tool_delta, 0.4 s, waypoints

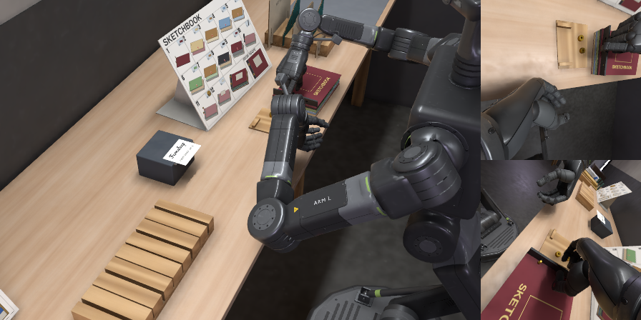R 163 958 1395, 0 100 0, -47 0 -88, 10, tips 17 29 105, 18 66 106, 6 43 71, -10 40 63, -21 39 57. L 217 927 1186, 83 38 41, 51 -82 -25, 18, tips 15 -30 125, 21 -64 126, 4 -63 126, -12 -64 122, -27 -66 109. Base. Camera 1016, 0 66 75, 100 0 0

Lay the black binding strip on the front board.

R469551494500500495505t500496501i499502502m500500503r500500502l500500502 L500500500500500500499t500500500i500500500m500499500r500499500l500500500 B500500500
